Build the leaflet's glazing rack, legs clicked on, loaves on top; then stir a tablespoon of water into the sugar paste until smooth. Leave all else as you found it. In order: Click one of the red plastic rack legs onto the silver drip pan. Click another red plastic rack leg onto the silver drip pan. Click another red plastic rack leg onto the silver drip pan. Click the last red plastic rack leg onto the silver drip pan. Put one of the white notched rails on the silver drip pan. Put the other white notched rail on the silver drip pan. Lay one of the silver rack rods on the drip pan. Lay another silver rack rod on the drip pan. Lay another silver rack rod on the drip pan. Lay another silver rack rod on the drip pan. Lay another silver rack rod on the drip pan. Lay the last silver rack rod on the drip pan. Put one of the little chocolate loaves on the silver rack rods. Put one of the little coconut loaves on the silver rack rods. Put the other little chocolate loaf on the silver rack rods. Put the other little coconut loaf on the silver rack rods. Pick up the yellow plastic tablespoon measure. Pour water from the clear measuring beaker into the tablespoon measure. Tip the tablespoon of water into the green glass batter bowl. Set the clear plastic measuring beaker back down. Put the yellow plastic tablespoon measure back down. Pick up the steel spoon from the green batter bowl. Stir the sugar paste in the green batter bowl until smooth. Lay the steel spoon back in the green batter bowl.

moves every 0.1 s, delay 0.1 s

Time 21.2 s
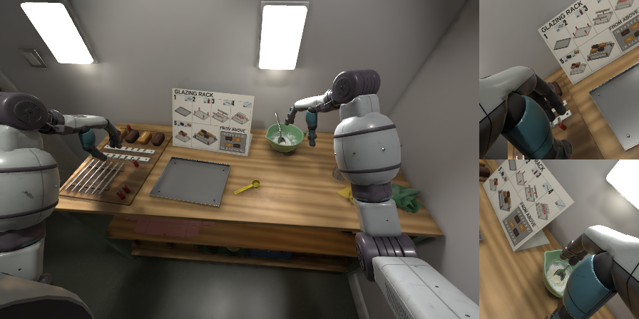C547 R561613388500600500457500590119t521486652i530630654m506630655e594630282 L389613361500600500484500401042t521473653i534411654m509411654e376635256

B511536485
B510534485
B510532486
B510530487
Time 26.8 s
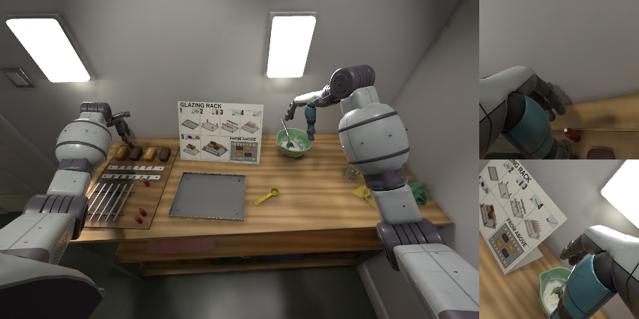C547 R562614396500600500457500590119t521486652i530630654m506630655e608622286 L350661435500600500545500411043t521473653i534410654m509411654e384616299

L500512499t500496500i500504500m500504500
L500516499i500502500m500502500
L500515500t500500501
L500514501t500498500i500502500m500502500
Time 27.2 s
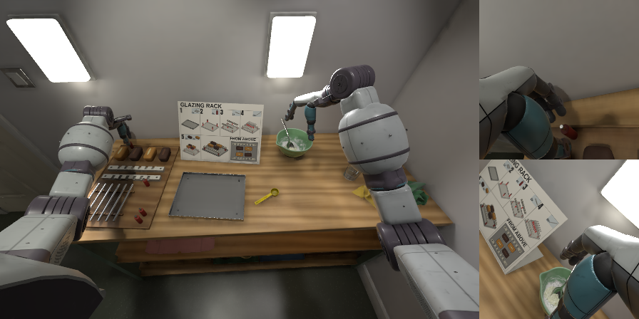C547 R562614396500600500457500590119t521486652i530630654m506630655e608622286 L350666435500600500545500411037t521470653i534413654m509413654e385617299

L501514501t501495499i499503499m500503499
L501511501t500498500i500501500m500501500
L500509500t500497500i500501500m500501500
L500505500t500492499i500503500m500503499
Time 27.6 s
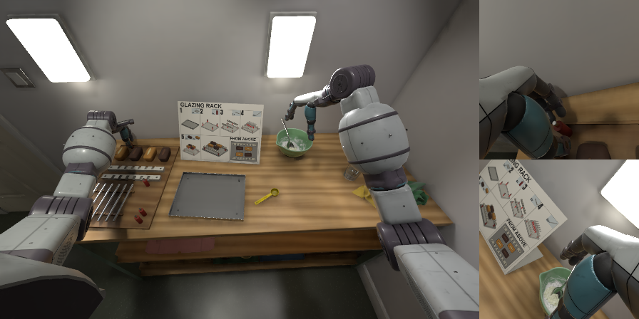C547 R562614396500600500457500590119t521486652i530630654m506630655e608622286 L350671435500600500545500411033t522468653i534415654m509415654e386618300

Lt499500500i500499500m501500500
Lt500503500i500499500m500499500
Lm500498501
Lt500500501i500501500m500501500
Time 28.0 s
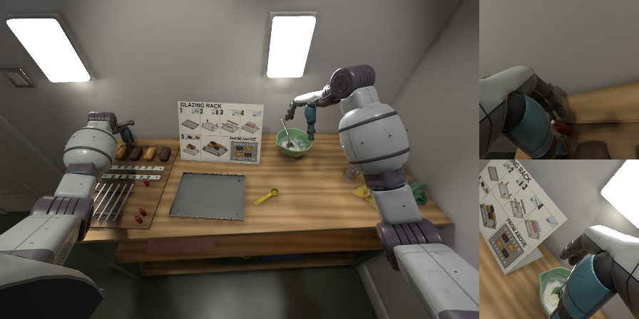C547 R562614396500600500457500590119t521486652i530630654m506630655e608622286 L350672435500600500545500411032t521468653i534415654m509415654e387618300

Lt500496500i500504500m500504500
Lt500495500
Lt500495500i500504500m500504500
Lt500496500i500504500m500504500
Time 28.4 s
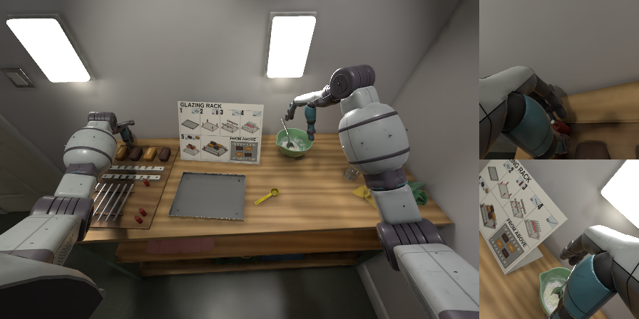C547 R562614396500600500457500590119t521486652i530630654m506630655e608622286 L350672435500600500545500411024t521463653i534419654m509419654e387618300

Lt500496500i500504500m500504500
Lt500496500i500504500m500504500
Lt500496500i500504500m500504500
Lt500496500i500504500m500504500
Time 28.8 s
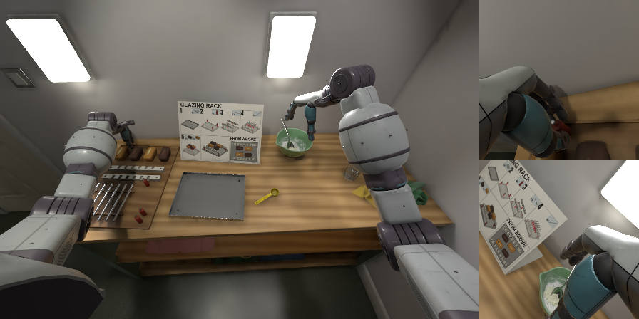C547 R562614396500600500457500590119t521486652i530630654m506630655e608622286 L350672435500600500545500411014t522459653i534424654m509424654e387618300

Lt500496500i500504500m500504500
Lt500501500i500504500m500499500
Li500504500m500499500
L500498500t500498499i500499500m500501500
